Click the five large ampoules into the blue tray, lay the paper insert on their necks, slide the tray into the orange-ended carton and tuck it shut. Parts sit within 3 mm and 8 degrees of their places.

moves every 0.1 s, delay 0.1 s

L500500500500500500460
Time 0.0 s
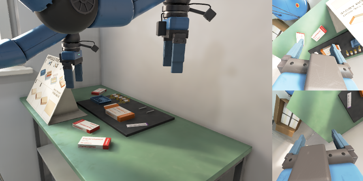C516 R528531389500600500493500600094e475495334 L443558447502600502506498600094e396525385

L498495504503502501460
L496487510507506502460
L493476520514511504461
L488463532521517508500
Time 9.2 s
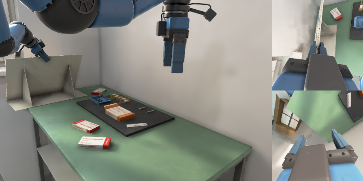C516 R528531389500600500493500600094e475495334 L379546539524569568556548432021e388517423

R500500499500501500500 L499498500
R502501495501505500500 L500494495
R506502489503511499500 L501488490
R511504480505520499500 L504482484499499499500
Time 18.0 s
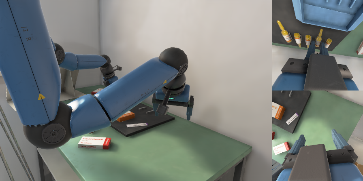C516 R535574410515584552596500473094e460551343 L476602547529593523438500578021e415530469

hold
hold
hold
L500502500500500500493
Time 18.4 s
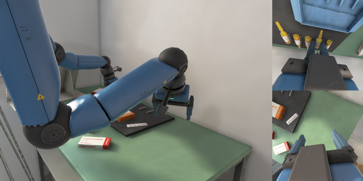C516 R535574409515584552596500473094e460551343 L476602547530593524438500578021e415530469

R500500500
hold
hold
hold
L500502501500500500497
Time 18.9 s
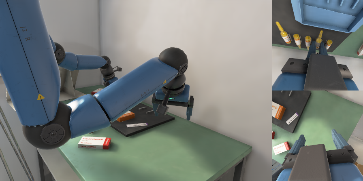C516 R535574409515584552596500473094e460551343 L476602547530593524438500578015e415530469

L500501501
L499496500
L497489500500500501500
L494480499500502502500
L491476497501506503500
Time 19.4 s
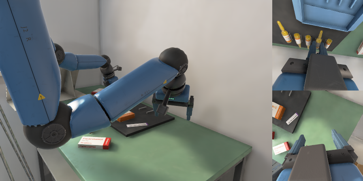C516 R535574410515584552596500473094e460551343 L476600547529593523438500578015e414531468

L490480496503514507500
L489488496505523512500
L489495496505529515500
L489500496505533516500
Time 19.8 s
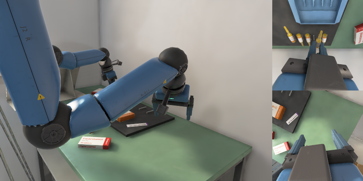C516 R535574409515584552596500473094e460551343 L472592545523595522456490589015e413533467

L489501497504534517500
L488500496502535517500
L488499496500535516500
L488500496499535516500
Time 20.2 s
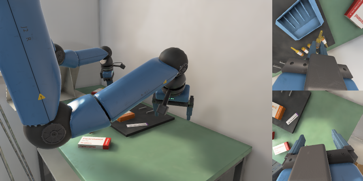C516 R535574410515584552596500473094e460551343 L467592544509598518511481598015e415531468

L488500496498535516500
L488500496497535515500
L488500496496536514500
L489500496494536514500
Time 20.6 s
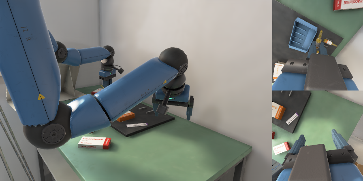C516 R535574410515584552596500473094e460551343 L461592542494599513563493578015e417528470

L488500496493535515500
L488499496492535514500
L488499496490534513500
L489499496488534513500
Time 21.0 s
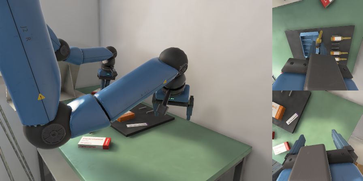C516 R535574409515584552596500473094e460551343 L456592540479597510593516533015e420526471

L489499496487534513500
L488499496486534513500
L488499496485534512500
L488499496484532511500
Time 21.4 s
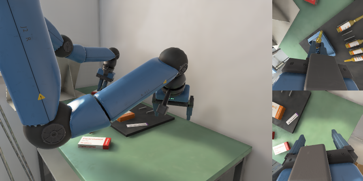C516 R535574410515584552596500473094e460551343 L451592538465593505591535477015e423522474

L486500495484529510500
L485502495486524509500
L486504495491516506500
L488504495495508503500
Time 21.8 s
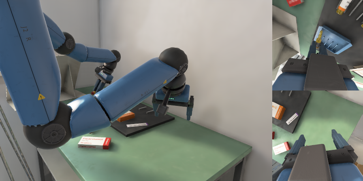C516 R535574409515584552596500473094e460551343 L445592536453588501565536433015e425519475

L492502497498503501500
L497501499
hold
hold
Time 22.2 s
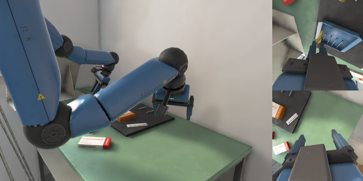C516 R535574409515584552596500473094e460551343 L442594534451587501559534427015e423522473

hold
hold
L501503501
L502508501
L503511501
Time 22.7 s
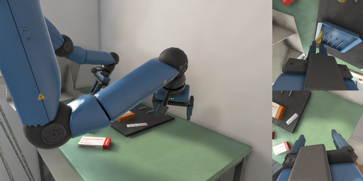C516 R535574409515584552596500473094e460551343 L442595535451587501559534427015e424520474

L502512500
L500508499
L499504498
hold
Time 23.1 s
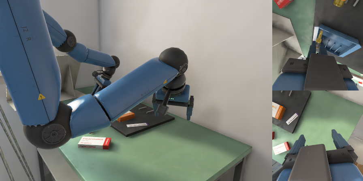C516 R535574410515584552596500473094e460551343 L443599535451587501559534427015e426517476

L499500500
L499500500
hold
hold
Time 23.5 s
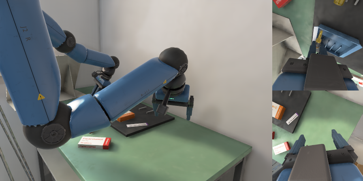C516 R535574409515584552596500473094e460551343 L442599534451587501559534427015e425518476

L500500500500500500510
hold
hold
hold
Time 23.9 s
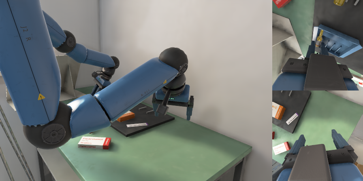C516 R535574409515584552596500473094e460551343 L442600534451587501559534427025e425518476

L499496500498500499500
L498490501494500496500
L496490504494500495500
L493497507
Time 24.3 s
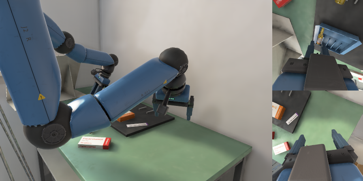C516 R535574409515584552596500473094e460551343 L442597535454589496560528425025e424519476

L493503506
L497506503
L500505501
hold
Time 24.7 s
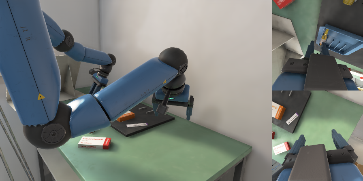C516 R535574409515584552596500473094e460551343 L440598537455589495561526425025e423517479

hold
L500502500
hold
hold
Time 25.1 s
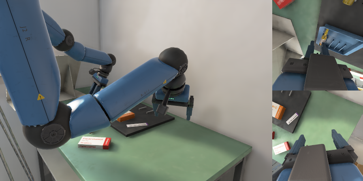C516 R535574409515584552596500473094e460551343 L440598537455589495561526425025e423516479

L500497500
L500492500
L502489500500500499500
L504489502501501497500
